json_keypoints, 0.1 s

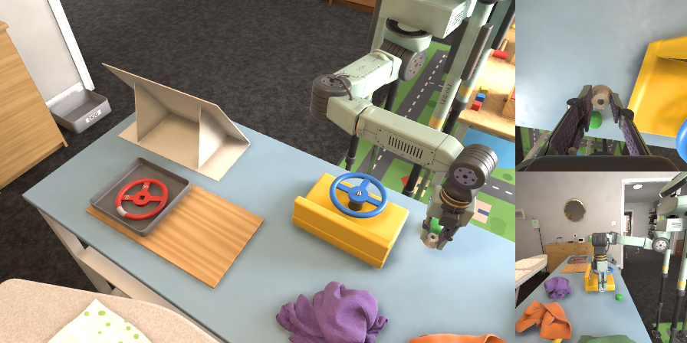R 615 356 88, 0 0 -100, 35 -94 0, 27. Base. Camera 1266 413 890, -48 -48 -74, -69 72 -2
{"arm": {"points": [614.8, 355.1, 207.5, 606.3, 377.8, 87.6, 622.8, 333.3, 87.4]}, "base": [0.0, 0.0, 0.000]}

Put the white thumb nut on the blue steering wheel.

{"arm": {"points": [616.3, 341.6, 255.9, 608.4, 360.1, 136.0, 623.7, 324.0, 135.8]}, "base": [0.0, -0.1, 0.000]}
